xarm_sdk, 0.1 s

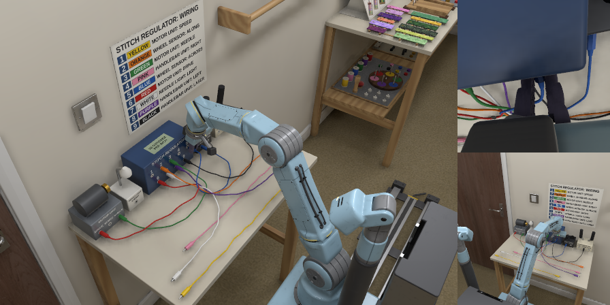R 643 -74 933, 24 0 -97, 0 -100 0, 12. Base. Camera -134 749 1939, 44 -59 -67, -80 -59 -1
arm.set_servo_cartesian([643.3, -74.5, 932.8, 179.8, -14.1, 0.2])
arm.set_gripper_position(137)
base.move(0.0, 0.0, 0.0)

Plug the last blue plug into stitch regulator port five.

arm.set_servo_cartesian([648.0, -74.1, 931.8, 179.9, -14.1, 0.2])
arm.set_gripper_position(0)
base.move(0.0, 0.1, 0.0)
